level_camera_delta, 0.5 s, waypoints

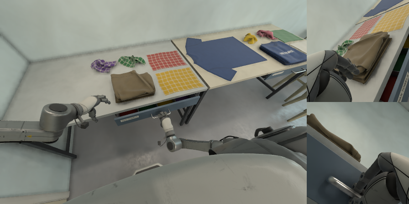R 50 755 415, -26 47 85, -13 -88 45, 0, tips 17 38 133, 24 51 135, 6 50 133, -11 53 131. L -277 536 319, 6 98 16, -32 17 -93, 97, tips 9 5 133, 25 -107 135, 6 -107 135, -12 -108 131. Base. Head -17 54. Camera 1468, 0 82 58, 100 0 0

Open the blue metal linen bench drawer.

R546497344500500500500t503529488i496484492m499496497r500496498 L500500499500500500499t500500500i500500500r500500500 B500500500
